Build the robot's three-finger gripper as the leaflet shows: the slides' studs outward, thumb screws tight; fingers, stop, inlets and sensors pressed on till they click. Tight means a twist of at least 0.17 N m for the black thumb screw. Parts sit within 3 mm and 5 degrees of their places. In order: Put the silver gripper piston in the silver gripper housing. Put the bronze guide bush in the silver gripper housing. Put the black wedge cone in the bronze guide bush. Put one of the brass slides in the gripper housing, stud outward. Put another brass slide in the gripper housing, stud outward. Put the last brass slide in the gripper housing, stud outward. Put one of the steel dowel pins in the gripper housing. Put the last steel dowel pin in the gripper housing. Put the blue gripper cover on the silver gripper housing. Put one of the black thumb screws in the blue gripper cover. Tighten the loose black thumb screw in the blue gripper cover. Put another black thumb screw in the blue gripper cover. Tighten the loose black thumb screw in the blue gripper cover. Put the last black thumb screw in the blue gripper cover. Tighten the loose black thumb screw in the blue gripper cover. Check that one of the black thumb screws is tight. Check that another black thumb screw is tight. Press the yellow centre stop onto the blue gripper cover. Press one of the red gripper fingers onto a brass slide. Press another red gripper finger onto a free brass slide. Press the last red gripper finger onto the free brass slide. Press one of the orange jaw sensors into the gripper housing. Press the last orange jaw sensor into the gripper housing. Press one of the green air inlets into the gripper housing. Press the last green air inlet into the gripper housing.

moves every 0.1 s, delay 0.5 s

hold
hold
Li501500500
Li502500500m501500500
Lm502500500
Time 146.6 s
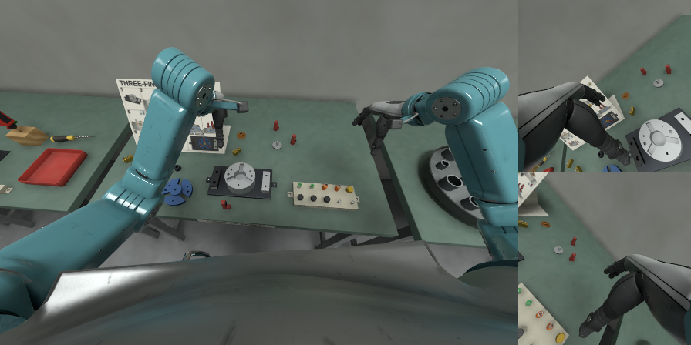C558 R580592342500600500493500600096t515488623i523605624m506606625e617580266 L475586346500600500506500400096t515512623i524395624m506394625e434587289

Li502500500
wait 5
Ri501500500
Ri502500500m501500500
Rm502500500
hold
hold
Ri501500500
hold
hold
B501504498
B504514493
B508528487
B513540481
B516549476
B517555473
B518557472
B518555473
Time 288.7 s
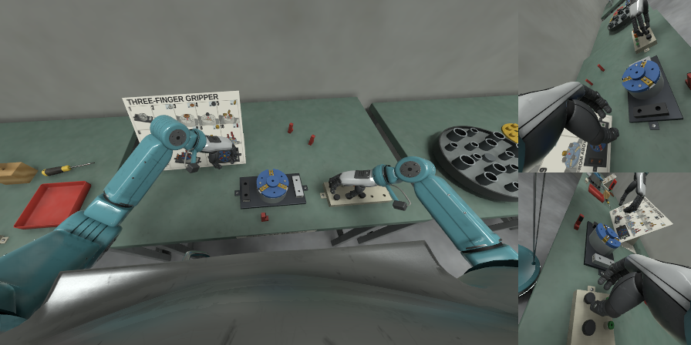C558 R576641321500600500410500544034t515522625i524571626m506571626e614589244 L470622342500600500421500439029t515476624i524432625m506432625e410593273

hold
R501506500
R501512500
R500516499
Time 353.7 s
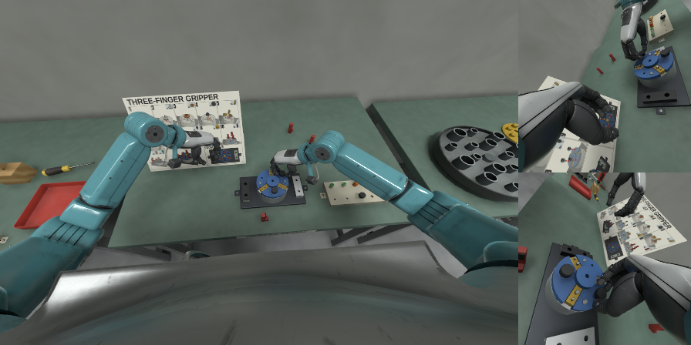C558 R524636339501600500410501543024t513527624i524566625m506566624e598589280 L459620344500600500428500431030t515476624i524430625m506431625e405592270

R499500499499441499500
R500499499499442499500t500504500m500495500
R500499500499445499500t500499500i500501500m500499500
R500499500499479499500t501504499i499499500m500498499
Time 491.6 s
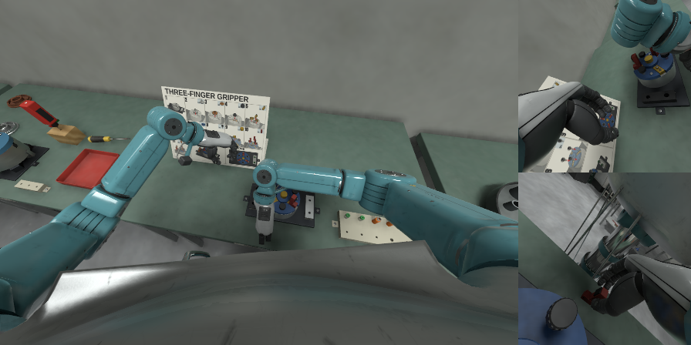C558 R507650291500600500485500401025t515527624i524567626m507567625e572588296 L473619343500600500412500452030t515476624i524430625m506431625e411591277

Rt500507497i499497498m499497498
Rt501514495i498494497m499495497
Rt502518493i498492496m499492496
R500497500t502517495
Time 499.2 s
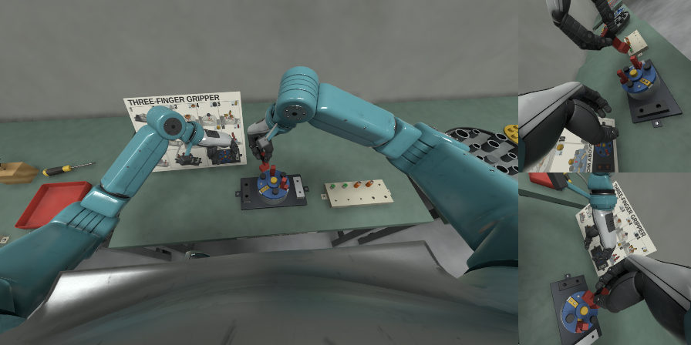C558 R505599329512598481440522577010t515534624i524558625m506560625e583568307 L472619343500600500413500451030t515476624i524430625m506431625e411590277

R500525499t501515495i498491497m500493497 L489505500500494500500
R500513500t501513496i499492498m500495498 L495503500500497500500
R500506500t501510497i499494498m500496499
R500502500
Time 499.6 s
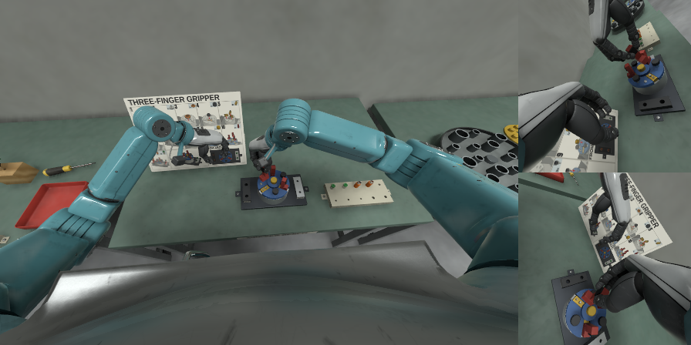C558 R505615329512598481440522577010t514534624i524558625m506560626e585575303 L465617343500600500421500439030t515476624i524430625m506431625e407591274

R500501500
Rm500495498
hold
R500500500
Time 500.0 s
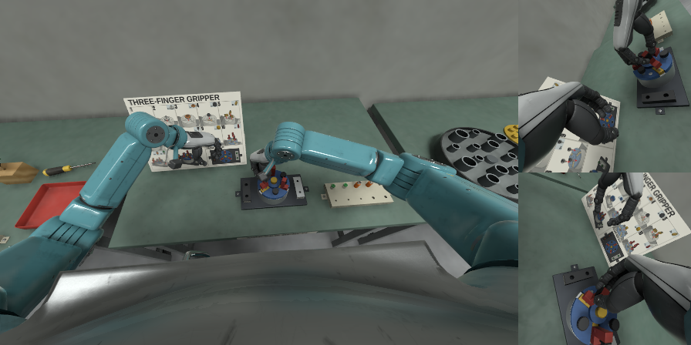C558 R505627329512598481440522577010t514534624i524558625m506560625e585580299 L460619343500600500427500431030t515476624i524430625m506431625e405591270

hold
hold
R500503500500501500500
R500506501500502501500
R499506501
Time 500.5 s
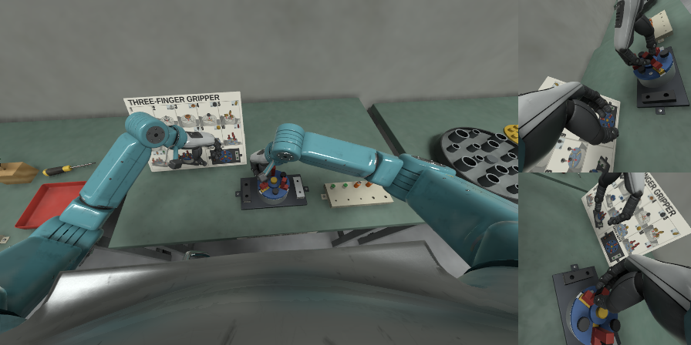C558 R505627329512598481440522577010t514534624i524558625m507560625e585580299 L460619343500600500427500431030t515476624i524430625m506431625e405591270

R500503500
R501502498
R502501497
R503501496
R503501496501500500500
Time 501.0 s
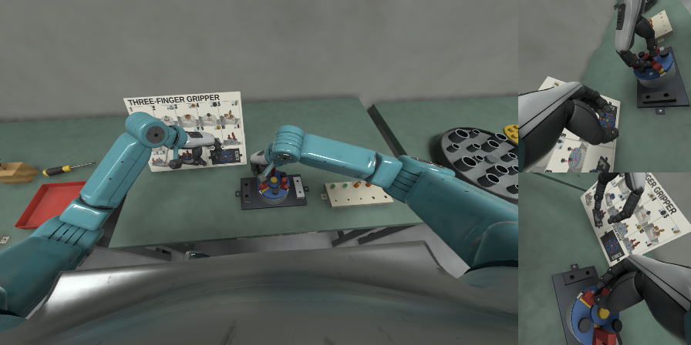C558 R505629329511598481441521578010t514534624i524558625m507560625e585580298 L460619343500600500427500431030t515476624i524430625m506431625e405591270

R504501496505500503500
R504502495509500507500t502512497i498493498
R504502495512500509500t502513496m500494498
R503502495512500509500t502515495i498491497m500494497
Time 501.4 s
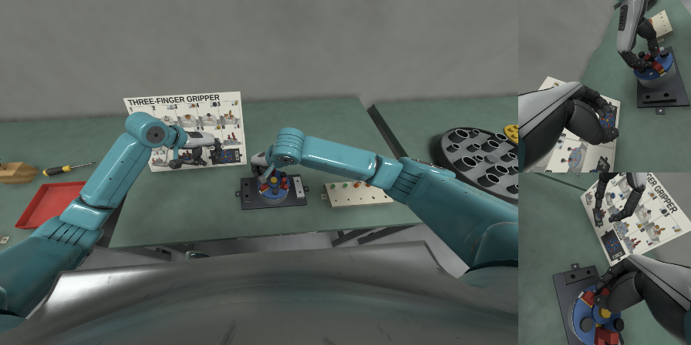C558 R506629328510598481441521578010t514534624i524558625m507560625e585581298 L460619343500600500427500431030t515476624i524430625m506431625e405591270

R502501497507500506500t502513496i499492497
Rt502511496i499493497m499495498
Rm499496499
hold
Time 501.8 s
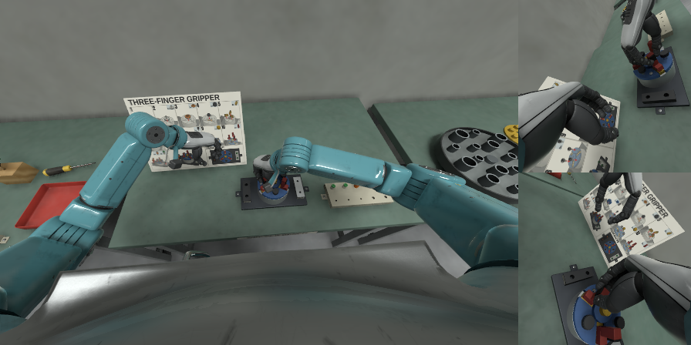C558 R507630327504599491440510579010t515534624i523558625m507560625e589582294 L460619343500600500427500431030t515476624i524430625m506431625e405591270

Rt501511497m500496498
hold
hold
R500502500t501512496m500495498
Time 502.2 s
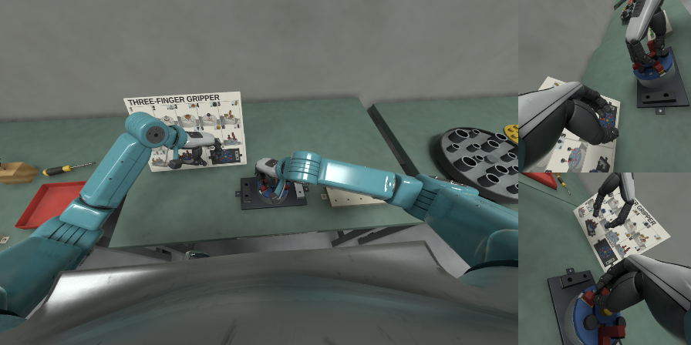C558 R507630326497600499439499580010t515534624i524558625m506560625e595584289 L460619343500600500427500431030t515476624i524430625m506431625e405591270

R500504500t501513496e500499501
R500505500e500499501
R500505501
R500505500t502514496i499492498m500494498
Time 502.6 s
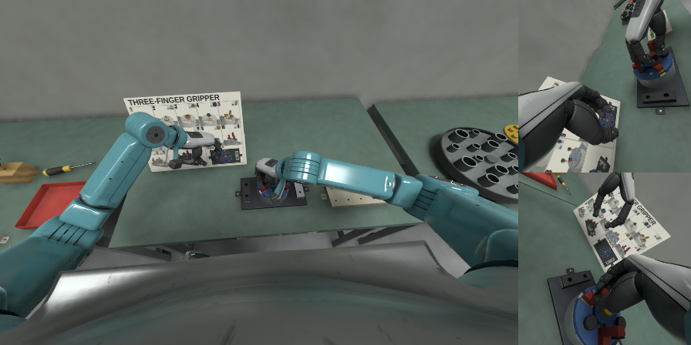C558 R507630326497600499439499580010t515534624i524558625m506560625e595584289 L460619343500600500427500431030t515476624i524430625m506431625e405591270

Rt502516494i498491497m500493497
Rt502518494i498490497
hold
hold
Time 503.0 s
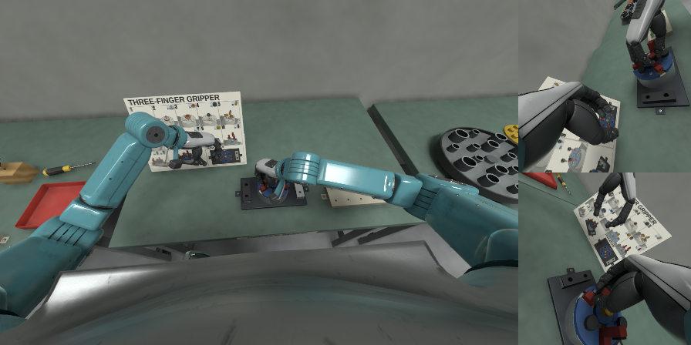C558 R507631327497600499439499580010t515534624i524558625m506560625e595584290 L460619343500600500427500431030t515476624i524430625m506431625e405591271

R500502500t502513496i499493497m499495498
R501501500t502510497i499495498m500497499
Rt501507498i499496498m500498499
R500501500t501505499i499497499m500498500
R500499500t501504499i499497499m500499500
R500497500t501503499i499498499
R500495500
R500492500t500503499
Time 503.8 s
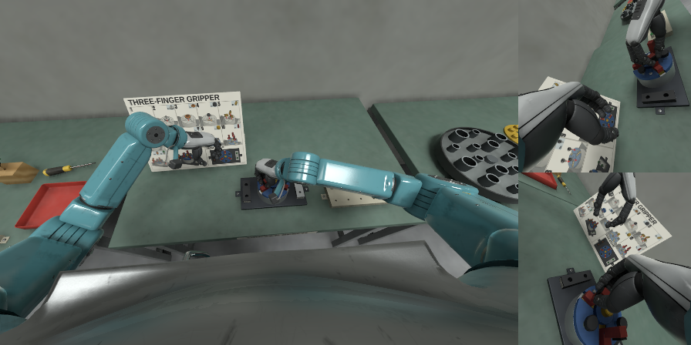C558 R507631327497600499439499580010t515534624i524558625m507560625e595584289 L460619343500600500427500431030t515476624i524430625m506431625e405591270

R500489500i500499500
R500489500
R500490500t500502500
R500491500
R500495500
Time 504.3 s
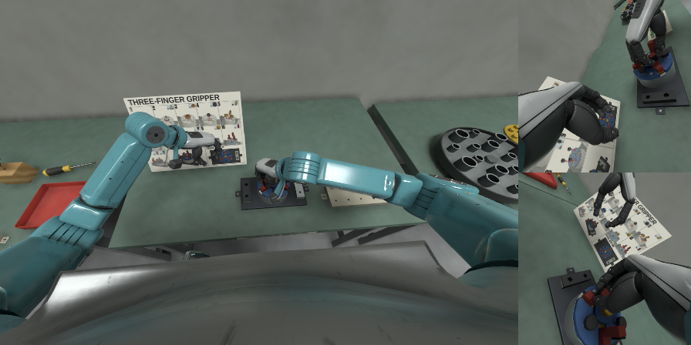C558 R507631326497600499439499580012t515533624i523558625m507560625e595584290 L460619343500600500427500431030t515476624i524430625m506431625e405591270

R500499500i500499500
Rm500498500
Rt500503500i500496500m500496500
Rm500496500
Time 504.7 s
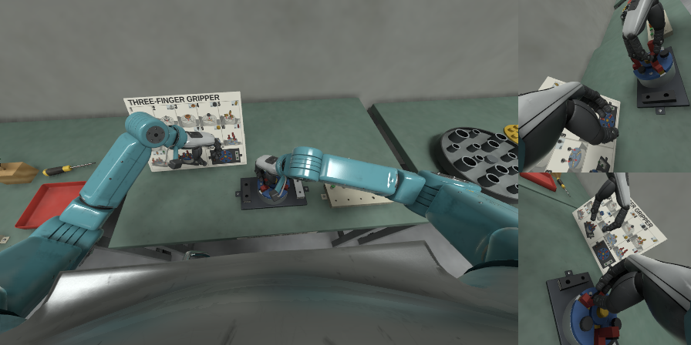C558 R507626326497600499439499580009t515534624i523557625m507560625e595583291 L460619343500600500427500431030t515476624i524430625m506431625e405591270

Rt500504500i500496500m500495500
Rt500503500i500496500m500495500
R504498500t500493500i500509500m500508500 L497500498500499500500
R510494501500501500500t500487500i501517501m500515500 L493500494500498500500
R522491502500503500500t500486500m500516500 L488500489500496500500
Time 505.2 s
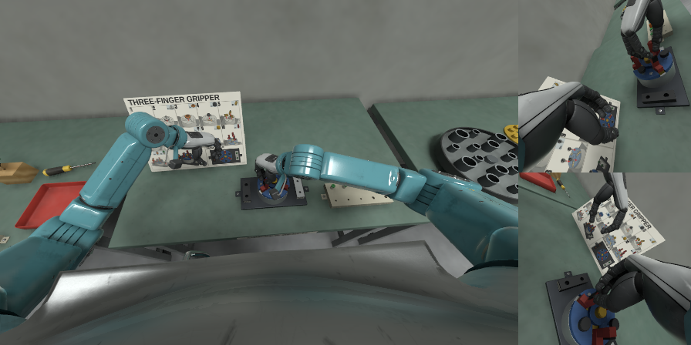C558 R507625326497600499439499580006t515535624i523556625m507557625e595582291 L460619343500600500427500431030t515476624i524430625m506431625e405591270

R536490502500505500500i500510500 L482500484500495500500
R547492502500506500500 L481501483500495500500
R553494503500507499500e542476478 L484500486500496500500
R555498502500507499500e540473476 L490500491500497500500
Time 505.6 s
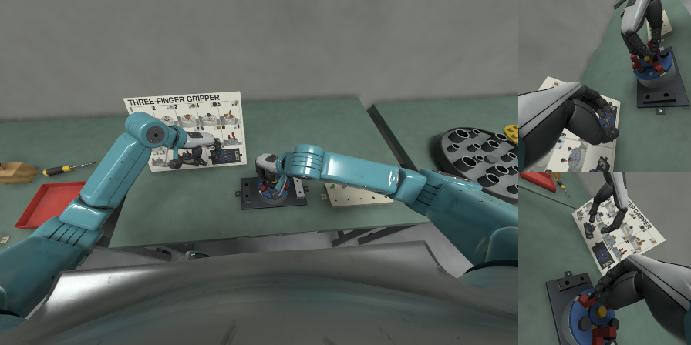C558 R508625326497600499439499580000t515538624i523553625m507554625e595582291 L460619343500600500428500431030t515476624i524430625m506431625e404591270

R555502503500507499500e537472473
R554506504499507499500
R555507505500507499500
R555509505500507500500
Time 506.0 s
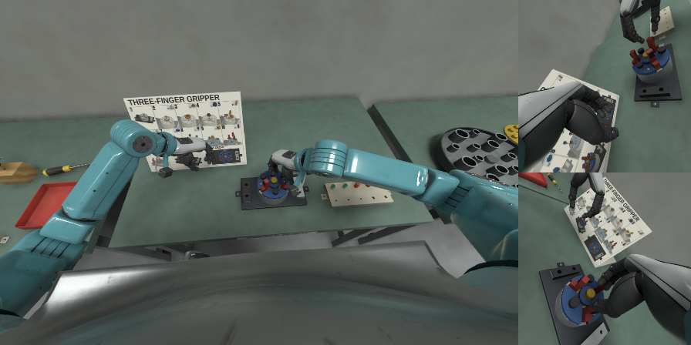C558 R521621327497600500445499583029t515525624i524569626m507569625e607577286 L453619337500600500432500427030t515476624i524430625m506431625e399592263

R555511504500507500500
R555512504500507499500
R554512503500507499500
R554511503500507499500
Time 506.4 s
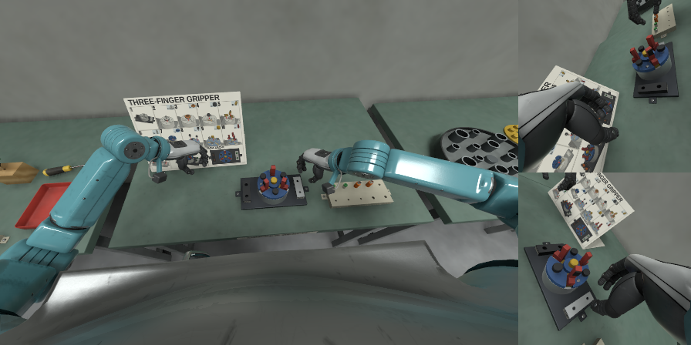C558 R544622328498600500453500588030t515524624i524569625m507570625e622566275 L450619335500600501434501425030t515476624i524430625m506431625e397591260

R555512504500507499500
R553514505500507499500
R548516507500506500500
R536518507500504500500
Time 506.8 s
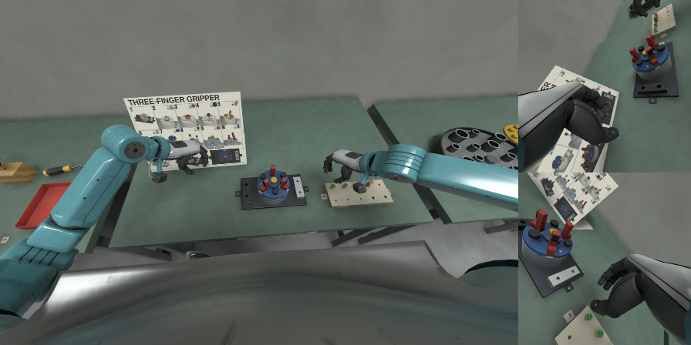C558 R568626330499600500463500593030t515524624i524569625m507570625e631554263 L450619335500600500434501425030t515476624i524430625m506431625e397591260

R520518508
R507515507500501499500
R502508505
R501503503
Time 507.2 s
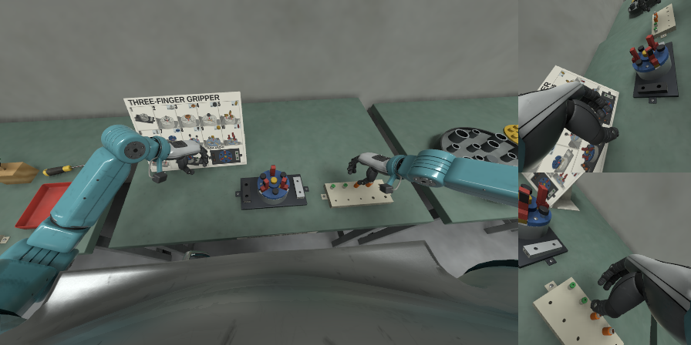C558 R590631331500600500472500596030t515524624i524569625m507570625e634546257 L450619335500600500434501425030t515476624i524430625m506431625e397591260

hold
R500501501
hold
hold
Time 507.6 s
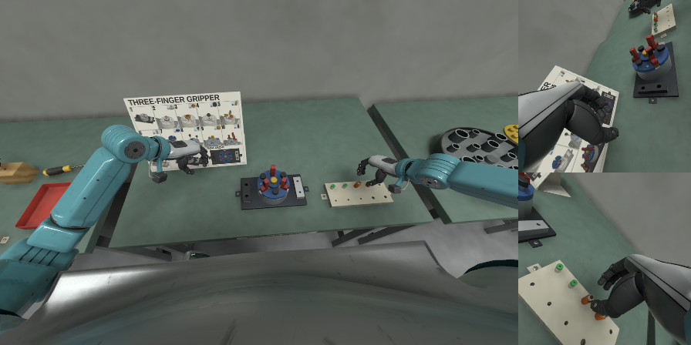C558 R601638334500600500476500597030t515524624i524569625m507570625e634548258 L450619335500600500434500425030t515476624i524430625m506431625e397591260

hold
R499506499
R499512498
R499516498
